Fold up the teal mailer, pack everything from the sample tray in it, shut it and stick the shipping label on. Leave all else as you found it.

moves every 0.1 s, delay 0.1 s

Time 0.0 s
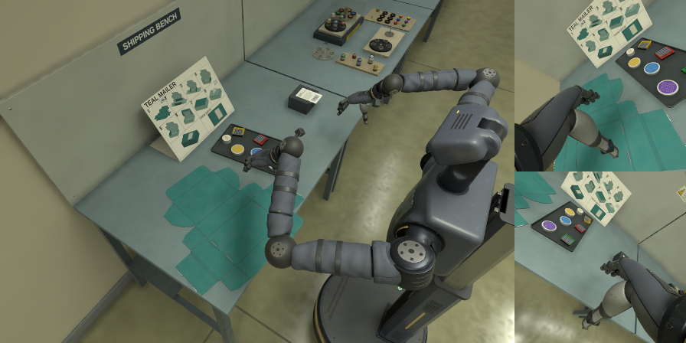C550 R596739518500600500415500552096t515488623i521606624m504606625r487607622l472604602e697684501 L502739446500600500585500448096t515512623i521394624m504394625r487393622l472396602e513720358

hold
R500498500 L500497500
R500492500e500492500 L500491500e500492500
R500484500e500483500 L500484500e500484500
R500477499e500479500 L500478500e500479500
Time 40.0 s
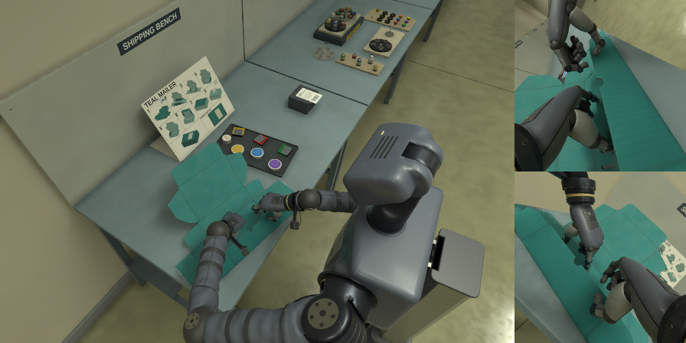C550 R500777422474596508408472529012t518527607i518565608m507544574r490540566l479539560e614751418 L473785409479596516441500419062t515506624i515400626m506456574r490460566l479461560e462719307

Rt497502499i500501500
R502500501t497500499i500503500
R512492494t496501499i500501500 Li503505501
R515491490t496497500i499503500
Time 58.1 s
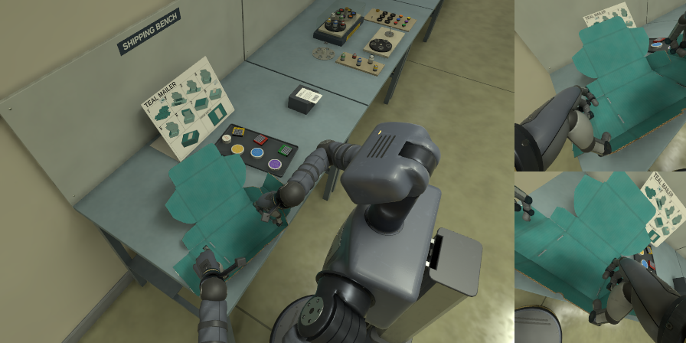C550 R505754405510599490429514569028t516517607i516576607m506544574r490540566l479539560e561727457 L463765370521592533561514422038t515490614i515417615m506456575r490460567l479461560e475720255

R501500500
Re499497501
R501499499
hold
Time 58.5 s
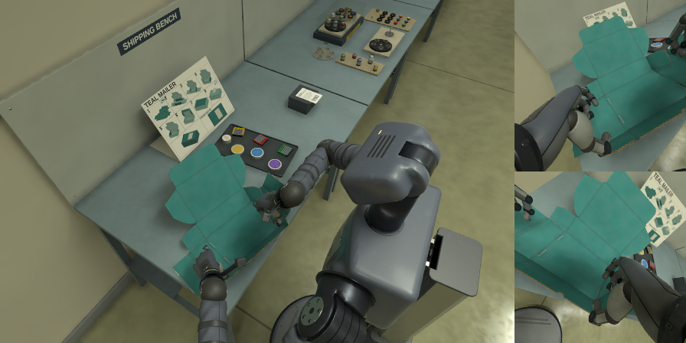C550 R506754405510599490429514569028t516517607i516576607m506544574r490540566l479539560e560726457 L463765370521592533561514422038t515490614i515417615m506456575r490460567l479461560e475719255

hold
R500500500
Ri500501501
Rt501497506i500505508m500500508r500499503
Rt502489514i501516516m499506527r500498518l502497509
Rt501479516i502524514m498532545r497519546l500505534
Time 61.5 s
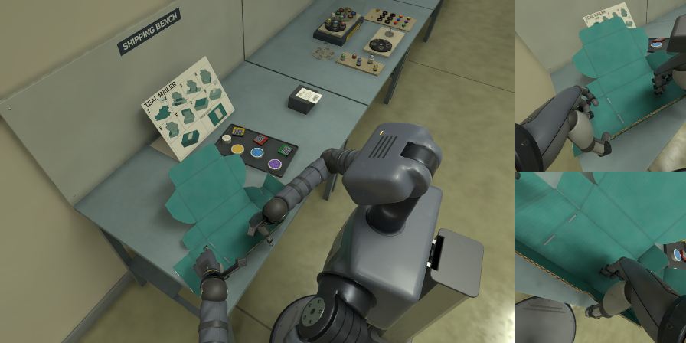C550 R500780402523594476434533568071t515507626i521591628m503594625r487598621l472598606e564733453 L464765369521592533561514422038t515490614i515417615m506456575r490460567l479461560e475719255

R497508505491500491500i500501499m501503501r500497500l500498501
R496509506491500491500t500505499i500501498m500502500r500497500l500498501
R496510506492499490500r500497500l500498501
R499511503493499491500t500505499i501503498m500502500r500497500l500497501
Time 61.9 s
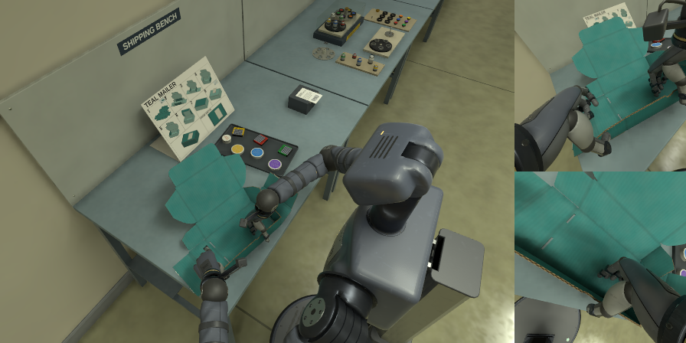C550 R498779404530590468437544564060t515512625i520584627m504590625r487594621l472595607e562730454 L464765369521592533561514422038t515490614i515417615m506456575r490460567l479461560e475719255

R502511500t500508498i501500498m500499500r500493500l501494502
Rt500510499i501499499m500498501r500491500l500492502
Rt500512499i501497499m500496501r500491500l500493501
Rt500510499r500495500
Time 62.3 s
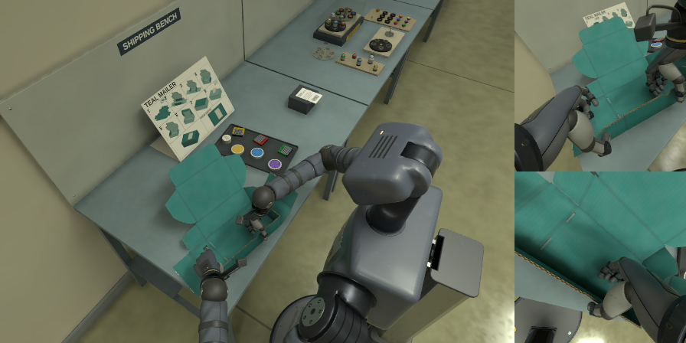C550 R497780404532588466438547563053t516515624i521581625m504585624r487585621l472586609e562730454 L464765369521592533561514422038t515490614i515417615m506456575r490460567l479461560e475719255

R503508500t500505500i500501500m500501501
Rt500501500i500504500m500503501
Rt500499500i500505500m500504501 L497508501
Rt500499500 L494519502500501500500
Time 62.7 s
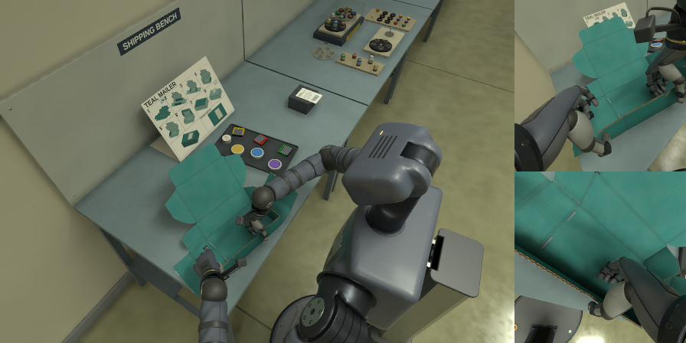C550 R498780404533588465438548562052t515514624i521580625m504583624r487583621l472585609e562730454 L463766369521592533561514422038t515490614i515417615m506456575r490460567l479461560e475720255

Rt500499500i500506500m500505501 L493525502500502500500
L493526502500502500500
Rt500499500 L488520511e494505513
Ri500507501 L481511524
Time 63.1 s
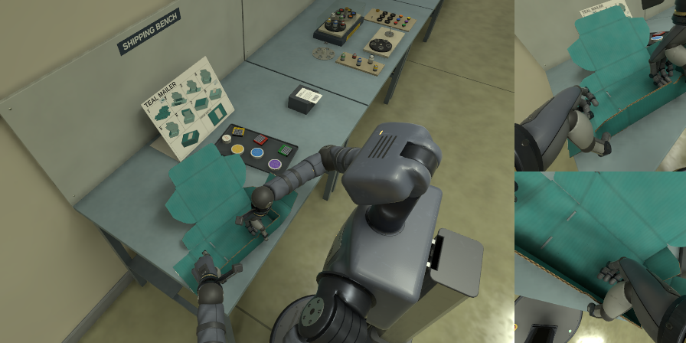C550 R498780404533588465438548562054t515512624i521579625m504583624r487583621l472585609e562730454 L460777371522592532559514421038t515490614i515417615m506456575r490460567l479461560e475722258

L481505533
L488504535
L498506534
L507506533
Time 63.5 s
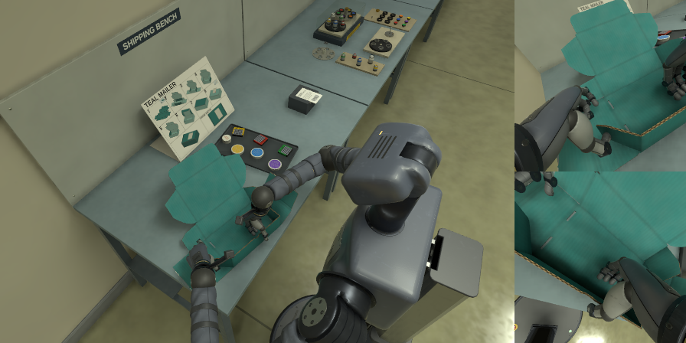C550 R497780404533588465438548562055t515511624i521579625m504583624r487583621l472585609e562731454 L455779386522592532559514421039t515490614i515417615m506456575r490460567l479461560e471727272

Ri500508500 L516507530
L524508526t501499500
L529508518
L532505510
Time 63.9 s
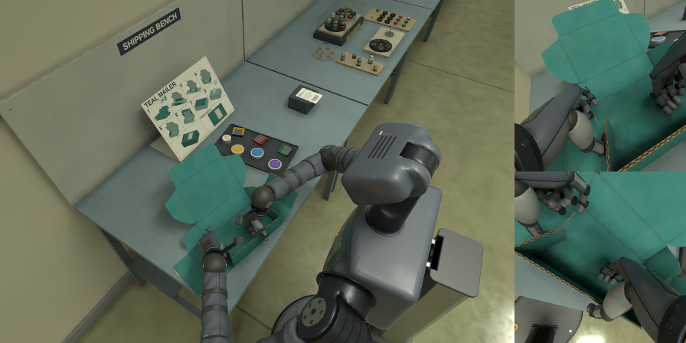C550 R497780404533588465438548562055t515511624i521579625m504583624r487583621l472585609e562731454 L465782397522592532559514421038t514489614i515417615m506456575r490460567l479461560e475735282

L517501496501500500500
Rt500500501 L491497480502499501500
L473494470503498501500e492481469
L469492468504499500500t501501501
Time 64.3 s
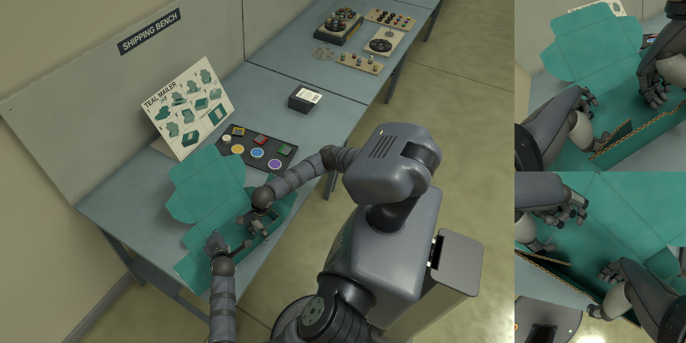C550 R498780404533588465438548562057t515510625i521579625m504583624r487583621l472585609e562731454 L464781390520591535560517422037t515489614i515417615m506456575r490460567l479461560e476733274

L466494474504498500500t500501500
Rt500503500i500507501 L463499483503497501500
Rt500506500i500505501 L460500488503496502500
Rt500507499m500504501 L460501489503496502500
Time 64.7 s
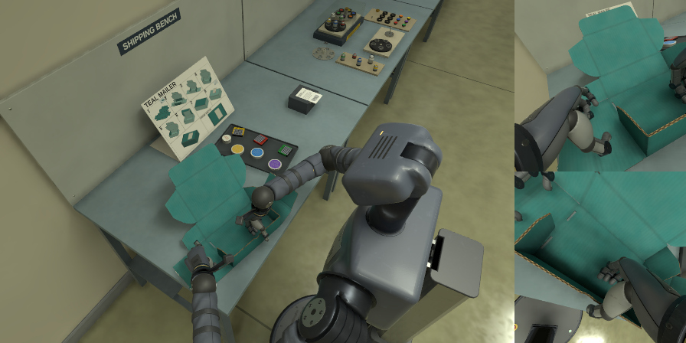C550 R498780404533588465438548562056t516510625i521579625m504583624r487583621l472585609e562730454 L448779381517590541563522426038t515490614i515417615m506456575r490460567l479461560e472726267

Rt500505499 L462503500
Rt500502500i500506500 L465505517500499501500
Rt499500500i500506500m500505501 L467506529
Rt500499500i500507500 L468507531
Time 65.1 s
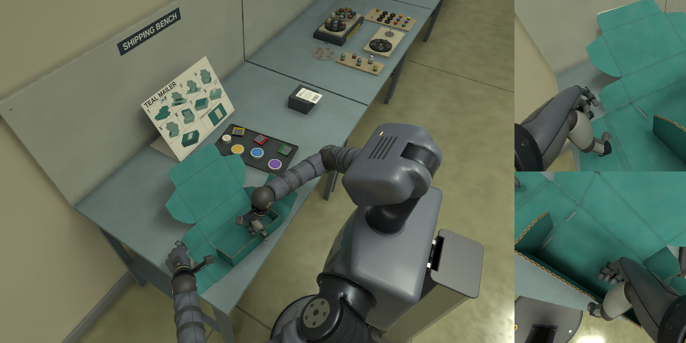C550 R498780404533588465438548562054t515512624i521579625m504583624r487583621l472585609e562730454 L432781386515589542564524427038t515490614i515417615m506456575r490460567l479461560e466722276

L482506529
L505507525
Rt500500501 L521506512501499500500
L524500494
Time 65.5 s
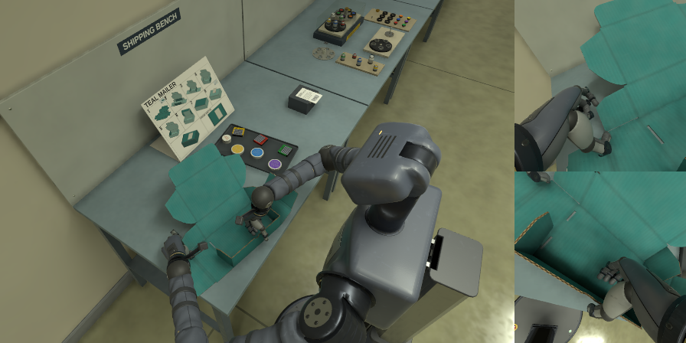C550 R497780404533588465438548562055t515511624i521579625m504582624r487583621l472585609e562730454 L432783396515589543564524427038t515490614i515417615m506456575r490460567l479461560e466725285

L522495482501499500500
Rt500501500 L522494480502500500500m500500499
Rt500502500 L530496482501499499500
Rt500504500i500506501 L539497484500497498500i501503500
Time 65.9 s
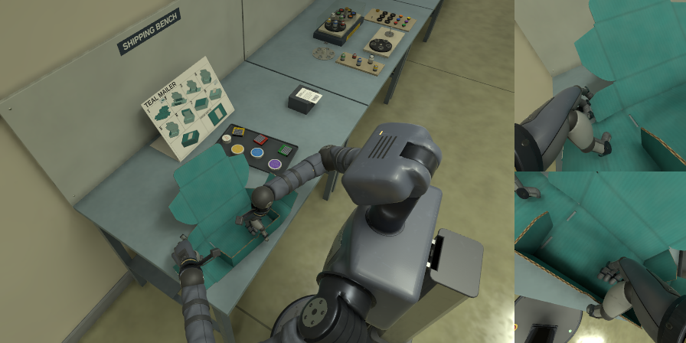C550 R497780404533588465438548562056t515510625i521579625m504583624r487583621l472585609e562730454 L443780388514588545566526429039t515490614i514415615m506456574r490460567l479461560e473730273

L542498493498497496500e521514485
Rt500502500i500507501 L539499504496499495500i501503500e512511499
L533500517494499493500e505512516
L526501528492498490500i500502500
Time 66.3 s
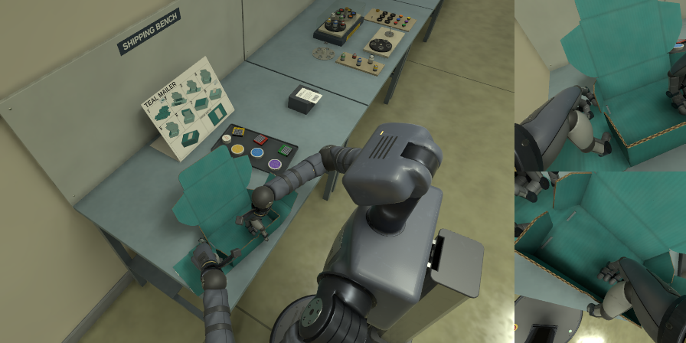C550 R498780404533588465438548562055t515511625i521580625m504583624r487583621l472585609e562730454 L460780388519589541570517431038t515490614i515417615m506456574r490460567l479461560e480736272

L518502534491499490500
Rt500501500i500507500 L508503536492502491500
L496500517494503494500
Rt500500499 L483494487497502498500i500499500
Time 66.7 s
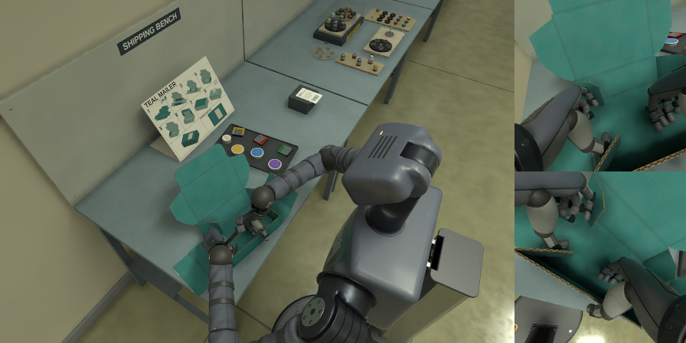C550 R498780404533588465438548562055t515511625i521579625m504583624r487583621l472585609e562731454 L465780400531590530570500429037t515490614i515419615m506456574r490460567l479461560e476737287

L475490466
Rt500501500 L474488462
L479490471503505501500i500499500
L487494485506513503500
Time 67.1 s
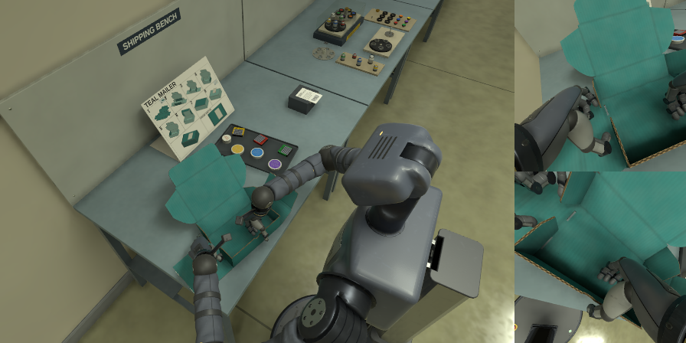C550 R498780404533588465438548562056t515510624i521579625m504583624r487583621l472585609e562731454 L455775385531590530568501426037t515490614i515417615m506456574r490460567l479461560e472730274

L491497493508519504500
L492499494509521504500
L492499494510521505500
L492498495511522506500
